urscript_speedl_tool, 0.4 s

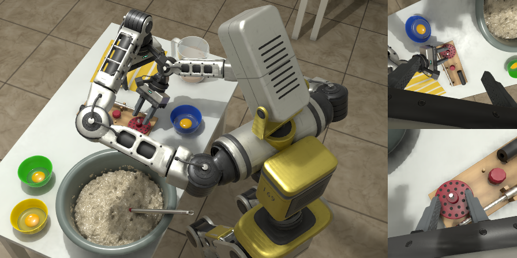R -148 1350 1055, -45 77 -46, -71 0 71, 44. L -121 1065 982, 0 100 0, -83 0 -56, 110. Base. Camera 1403, 2 80 60, 100 -3 0

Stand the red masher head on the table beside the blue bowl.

speedl(in_tool([-0.011, -0.001, 0.047, 0.00, 0.00, 0.00]), a=5) # right
rq_move(154) # right
speedl(in_tool([0.000, 0.000, 0.000, 0.00, 0.00, 0.00]), a=5) # left
rq_move(0) # left
set_base([0.000, 0.000, 0.000])
